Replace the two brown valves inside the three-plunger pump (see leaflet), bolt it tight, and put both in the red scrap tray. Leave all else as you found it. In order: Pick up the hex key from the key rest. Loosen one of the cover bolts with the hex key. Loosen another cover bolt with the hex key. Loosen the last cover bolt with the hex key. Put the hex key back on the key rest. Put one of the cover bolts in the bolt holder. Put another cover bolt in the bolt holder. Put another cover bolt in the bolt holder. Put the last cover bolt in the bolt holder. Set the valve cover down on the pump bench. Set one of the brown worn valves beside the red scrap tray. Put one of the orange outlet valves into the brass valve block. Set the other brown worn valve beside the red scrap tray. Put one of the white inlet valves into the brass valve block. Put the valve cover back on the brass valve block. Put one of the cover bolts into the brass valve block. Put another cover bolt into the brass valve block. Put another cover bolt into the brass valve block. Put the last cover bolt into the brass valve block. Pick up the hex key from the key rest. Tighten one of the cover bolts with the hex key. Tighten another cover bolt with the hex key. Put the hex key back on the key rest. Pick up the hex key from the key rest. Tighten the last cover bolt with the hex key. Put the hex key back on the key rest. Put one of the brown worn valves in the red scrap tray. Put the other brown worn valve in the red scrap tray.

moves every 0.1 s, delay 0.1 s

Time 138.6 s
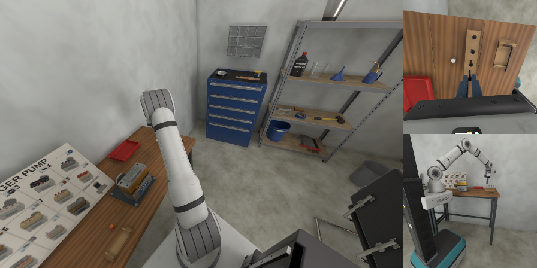C541 R427651422499600496599500485008e463555347 E449540

R500510499
R500508499
hold
R500502500
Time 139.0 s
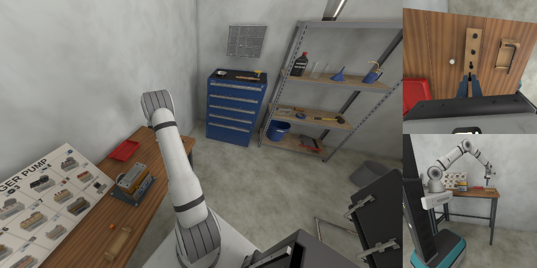C541 R427654422499600496599500485008e463556347 E449540

hold
hold
R500500500
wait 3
R500500500500500500514
R500500500500500500512
hold
